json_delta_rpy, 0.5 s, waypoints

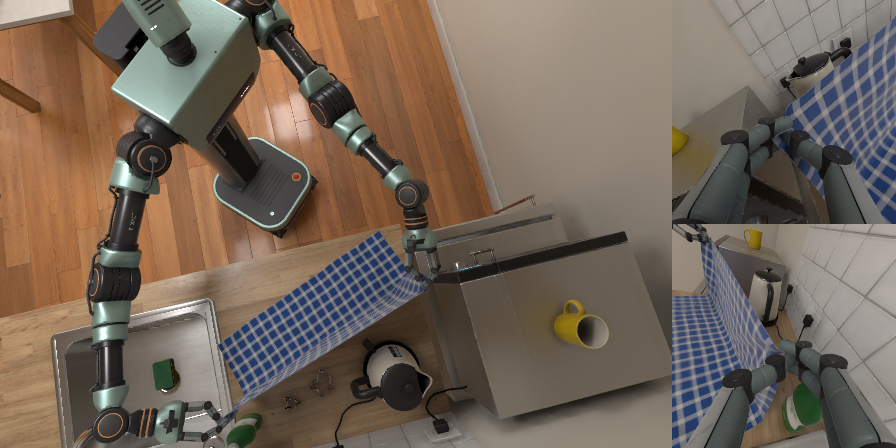R 560 -687 268, 83 40 -38, 53 -79 32, 0, tips 0 6 141, 12 3 147, -12 5 147. L 823 -133 261, 64 -71 -31, -74 -43 -52, 0, tips 0 3 144, 12 1 144, -12 -2 146. Camera 627 -266 1225, -9 14 -99, 85 52 0

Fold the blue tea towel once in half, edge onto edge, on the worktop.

{"right": {"position": {"x": 9.7, "y": -5.3, "z": -7.7}, "rotation": {"roll": -5.0, "pitch": -1.3, "yaw": -1.4}, "thumb": {"thumb_x": 0.0, "thumb_y": 24.4, "thumb_z": -19.0}, "index": {"index_x": 0.0, "index_y": -26.6, "index_z": -17.3}, "middle": {"middle_x": 0.0, "middle_y": -27.6, "middle_z": -16.8}}, "left": {"position": {"x": 1.8, "y": 0.0, "z": -11.5}, "rotation": {"roll": 1.9, "pitch": -2.9, "yaw": -0.3}, "thumb": {"thumb_x": 0.0, "thumb_y": -30.2, "thumb_z": -22.3}, "index": {"index_x": 0.0, "index_y": 20.6, "index_z": -12.9}, "middle": {"middle_x": 0.0, "middle_y": 25.9, "middle_z": -16.4}}}
